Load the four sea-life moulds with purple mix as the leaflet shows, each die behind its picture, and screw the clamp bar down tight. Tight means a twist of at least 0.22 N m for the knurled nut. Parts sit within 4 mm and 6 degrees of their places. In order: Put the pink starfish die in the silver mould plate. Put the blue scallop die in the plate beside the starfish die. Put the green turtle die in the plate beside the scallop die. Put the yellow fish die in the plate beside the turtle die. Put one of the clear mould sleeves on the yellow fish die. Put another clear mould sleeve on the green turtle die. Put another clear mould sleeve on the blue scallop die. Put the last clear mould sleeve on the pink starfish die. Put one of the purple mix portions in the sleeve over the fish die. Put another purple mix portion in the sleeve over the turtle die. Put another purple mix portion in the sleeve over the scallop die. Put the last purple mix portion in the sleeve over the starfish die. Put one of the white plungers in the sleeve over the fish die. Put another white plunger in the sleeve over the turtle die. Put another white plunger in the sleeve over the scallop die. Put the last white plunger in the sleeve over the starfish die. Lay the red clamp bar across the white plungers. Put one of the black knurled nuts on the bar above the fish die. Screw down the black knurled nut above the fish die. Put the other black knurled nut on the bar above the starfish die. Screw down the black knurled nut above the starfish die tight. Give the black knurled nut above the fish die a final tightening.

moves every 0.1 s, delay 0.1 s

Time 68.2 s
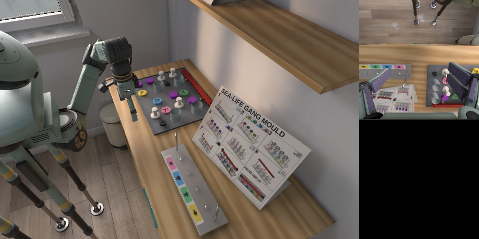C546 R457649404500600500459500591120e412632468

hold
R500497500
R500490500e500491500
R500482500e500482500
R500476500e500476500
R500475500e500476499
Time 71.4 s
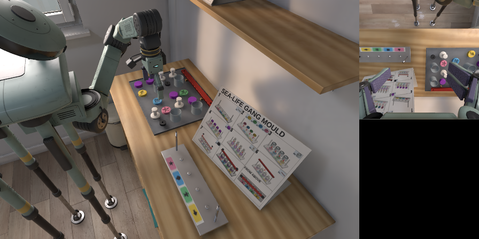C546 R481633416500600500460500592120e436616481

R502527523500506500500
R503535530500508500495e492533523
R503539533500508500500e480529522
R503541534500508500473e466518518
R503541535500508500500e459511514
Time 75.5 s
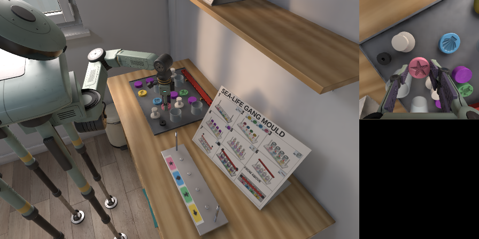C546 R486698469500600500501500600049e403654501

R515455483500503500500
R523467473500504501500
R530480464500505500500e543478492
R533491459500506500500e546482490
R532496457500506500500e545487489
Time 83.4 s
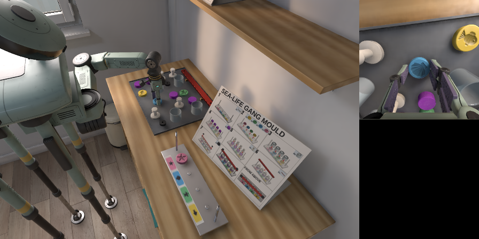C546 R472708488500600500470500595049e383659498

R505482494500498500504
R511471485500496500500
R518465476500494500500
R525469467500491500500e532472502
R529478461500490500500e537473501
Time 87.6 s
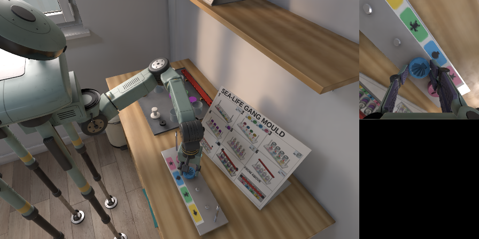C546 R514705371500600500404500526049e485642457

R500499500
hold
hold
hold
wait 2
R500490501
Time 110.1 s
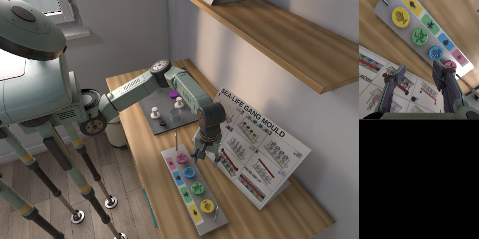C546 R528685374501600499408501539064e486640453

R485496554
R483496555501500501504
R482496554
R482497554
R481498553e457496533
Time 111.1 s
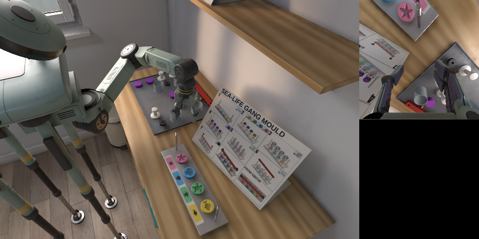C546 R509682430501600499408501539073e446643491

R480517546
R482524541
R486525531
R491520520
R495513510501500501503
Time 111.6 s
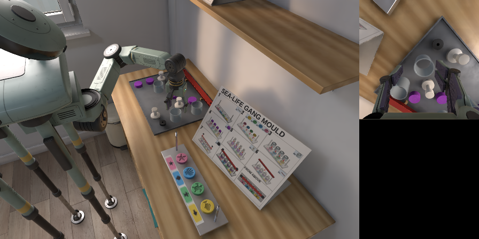C546 R500692453501600499408501539075e424649499

R498506504
R499501501501500500497
R500500501
hold
hold
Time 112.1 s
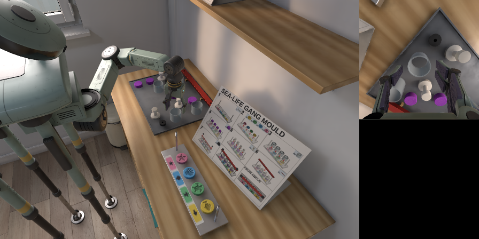C546 R498695455500600500408500539074e421651500

hold
hold
R500506500
R499513500
R499517500
R500515500500500500480
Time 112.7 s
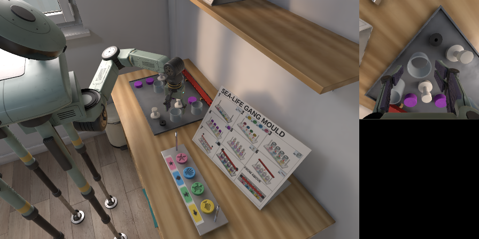C546 R498698455500600500408500539073e421652500

R501509499
R501503499
hold
hold
R500500500
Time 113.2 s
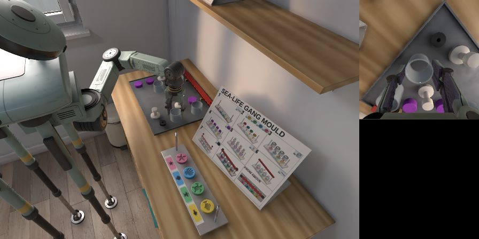C546 R498702455500600500408500539058e421654501

hold
R500500500500500500494
hold
hold
R501491497500499500500
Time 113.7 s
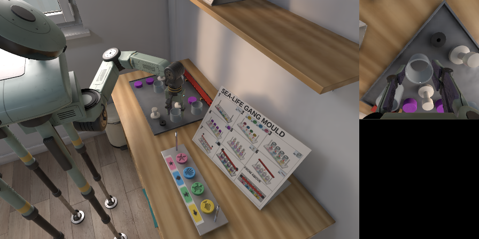C546 R498702455500600500408500539058e421654501

R502481493
R504468484500497500500
R506462475500495500500
R509461466500493500500
R511463459499492500500
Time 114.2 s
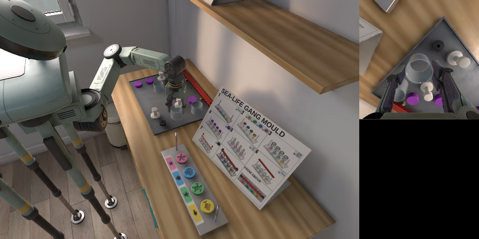C546 R500690449500600500406500535058e426646498

R511467457499492500500
R511468456499492500500
R512469455500492500500
R512470454500491500500
R512472453500491500500e536484473
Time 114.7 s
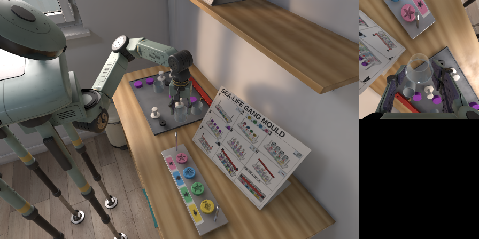C546 R506672427500600500402500521058e442631488

R513476451499491499500e539491472
R513487450499491500500e542500472
R514496448500490500500e541500468
R514506447500490500500e543508468
R514512448500490499500e537506467
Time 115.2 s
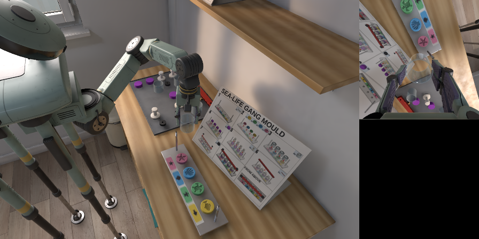C546 R512663401499600500400499504058e463626472

R513516448499490499500e532502465
R513517449499490499500e530506465
R513517449499490499500e532513462
R514518448500490499500e529512459
R514518449500490499500e523506458
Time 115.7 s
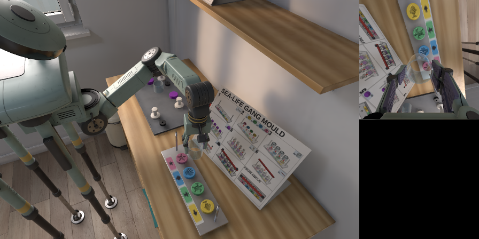C546 R519670374499600500401500485058e481629453

R513518450499490499500
R513519449499490499500
R514521452499491499500
R512527456499492499500
R510532465499493499500
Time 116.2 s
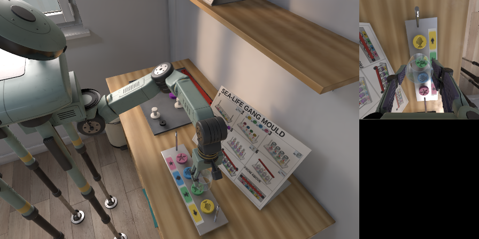C546 R526680347499600500405500468058e492633429

R507531476
R505526487500498500500
R503516495
R501507499
R500502500499500499500
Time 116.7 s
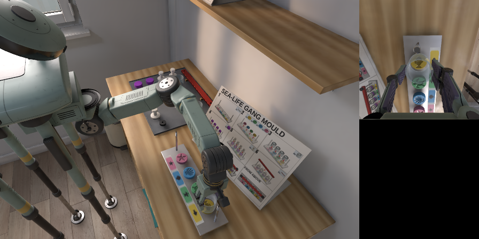C546 R529693335499600501408500461058e496639419

hold
hold
hold
R501501500
R501502501
R501504501
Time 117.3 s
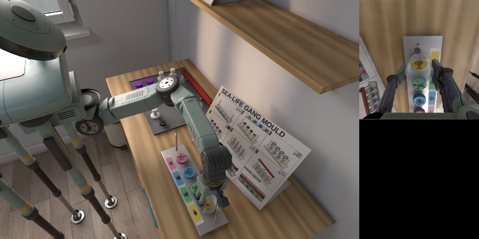C546 R529694335500600500408500461058e496639419

R500505500
R500505500
R500505500
R500506500
R500506500
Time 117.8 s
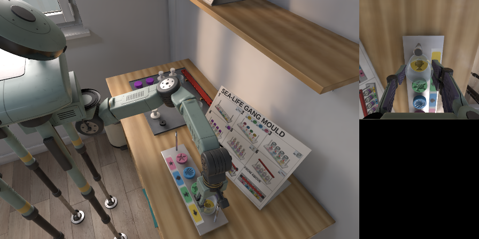C546 R530696335500600500408500461058e496640420

R500504500
R500503500
R500502500500500500514
R500500500500500500510
hold
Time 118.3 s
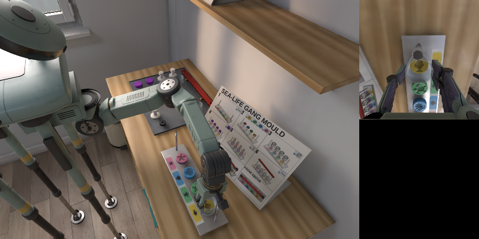C546 R530699335500600500408500461058e496641420

hold
hold
hold
hold
R500490501
R500478501
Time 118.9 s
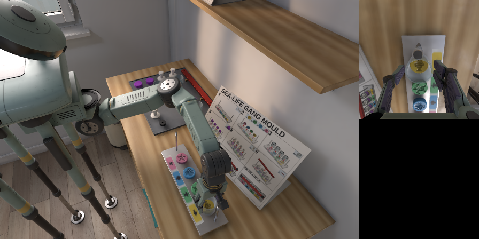C546 R530698335500600500408500461068e496641420

R499462503
R497454507
R494455519
R490464531
R487476544
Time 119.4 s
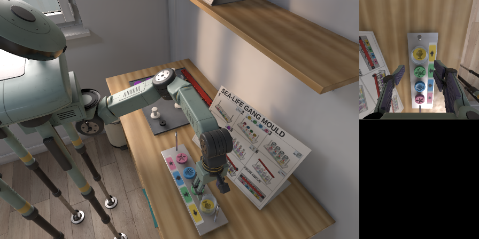C546 R528678341501600499408500461068e493633422

R485488550
R485495555
R485498555
R486498555
R486498556501500501505
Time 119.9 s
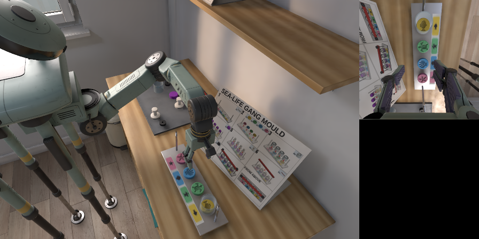C546 R520673367501600499408501461068e484629446

R487498557
R488499556
R489499556
R491499556
R492501557
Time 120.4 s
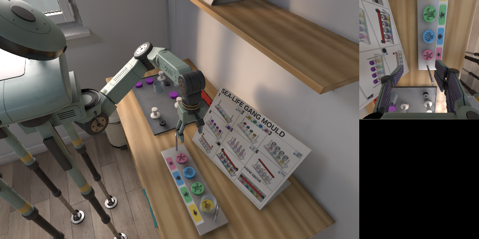C546 R514671397501600499408501461073e469631470

R494503557
R495506557
R497509556
R500512556e467511523
R503514554e467503517
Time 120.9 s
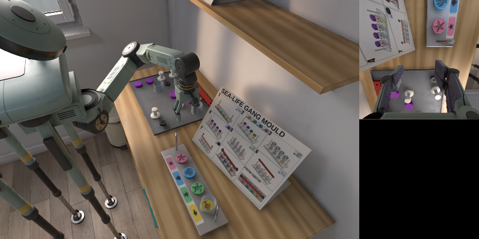C546 R511674426501600499408500461073e452639487

R506515554e472505514
R510515554e478509512
R514516551e482501507
R518519548e491500503
R522523543e499508503
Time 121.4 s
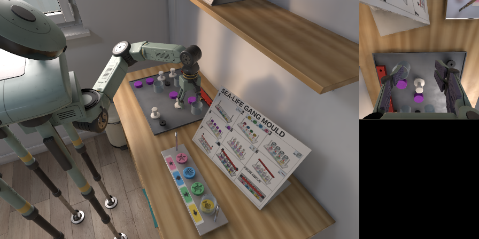C546 R516682454500600499408500461073e438642494

R524527536
R521526525
R516522515
R509513507
R504506502
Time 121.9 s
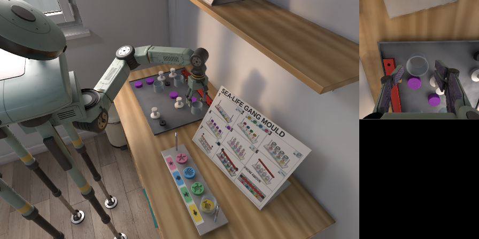C546 R526694468500600499408499461073e440647495

hold
hold
hold
hold
R500506500
R500513500
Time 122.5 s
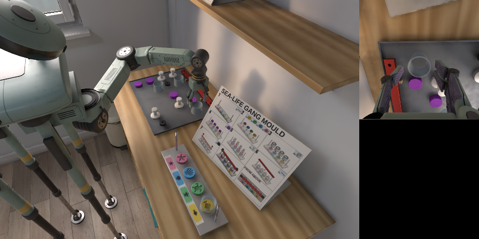C546 R526695469500600500408500461073e441648495

R499517500
R499515500500500500480
R500509500
R501503500
R501500500
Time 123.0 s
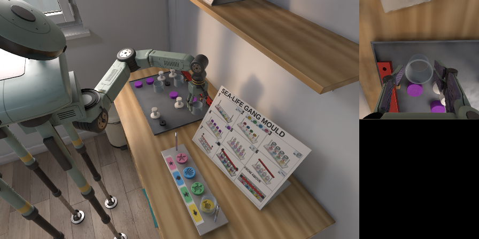C546 R526702469500600500408500461066e440651496

hold
hold
hold
R500500500500500500494
hold
hold
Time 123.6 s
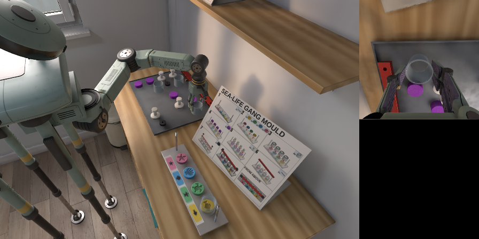C546 R526702469500600500408500461058e441651496

R498491497
R496481493
R492469484
R488462476
R486462467
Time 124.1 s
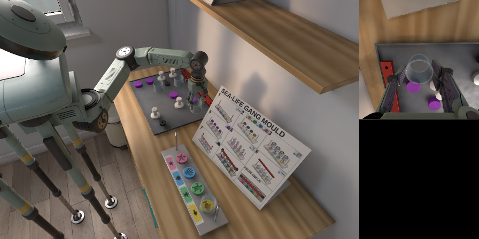C546 R525695465500600500408500461058e440647495

R486464460
R488467457
R490469455
R492471452
R493474450
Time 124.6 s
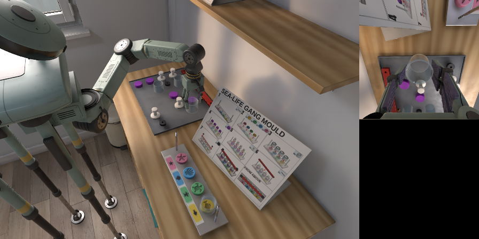C546 R518676445501600500408501461058e442636490

R495482448
R497490446
R499499446
R500504444e535504479
R501508446e537509478
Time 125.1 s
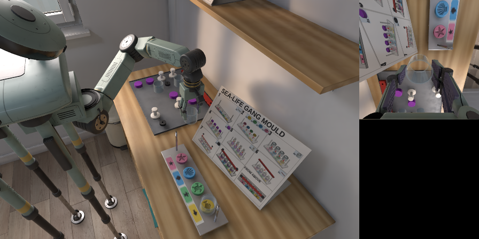C546 R516668417500600501408500461058e454627480

R503511446
R503512446e535505471
R504513445e538513469
R505516446e535511467
R506517448
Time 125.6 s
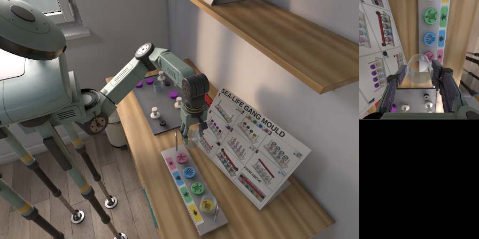C546 R517674389500600501408500461058e473631465

R506517448
R507519448
R507524454
R506529460
R504528472
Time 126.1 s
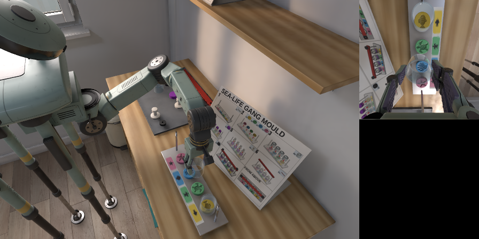C546 R520684362500600501408500461058e487633445

R503524483
R502514494
R501506498
hold
hold
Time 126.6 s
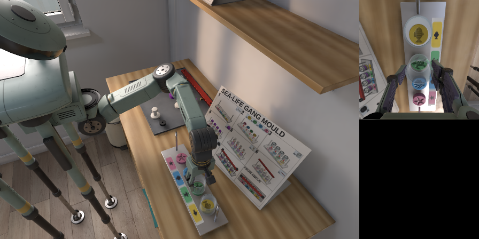C546 R521694353500600500408500461058e491637438

R500501500
R501501500
R501502499
R501503499
R501504500
R500504500
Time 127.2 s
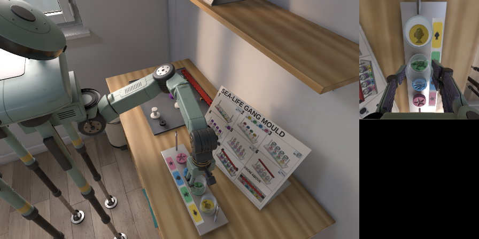C546 R522695353500600500408500461058e492638438

R500505500
R500505500
R500504500
R500504500
R500504500
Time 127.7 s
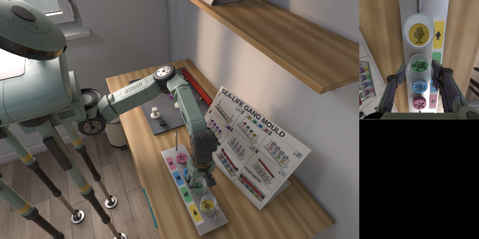C546 R522697353500600500408500461058e492639438

R500504500
R500502500500500500514
R500500500500500500510
hold
hold
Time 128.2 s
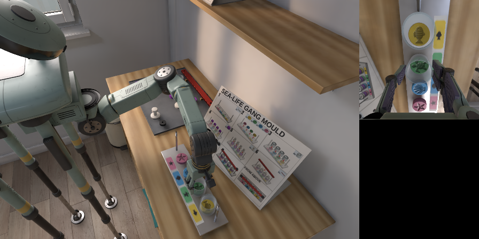C546 R522699353500600500408500461064e492640438

hold
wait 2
R500489501
R499477502
R499462504
R497453508
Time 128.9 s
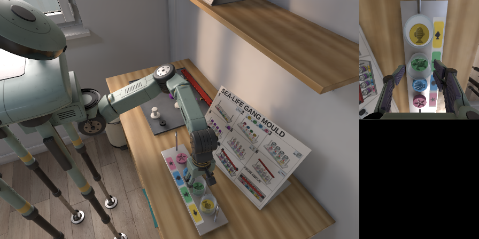C546 R522694353500600500408500461068e491637438

R494455520
R490464534
R486477547
R484488552
R484494555
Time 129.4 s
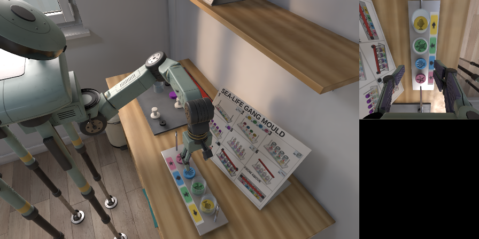C546 R518674367501600500408501461068e483629449

R483495557
R482497557
R483499556501500501504
R483501557e465516541
R483502556
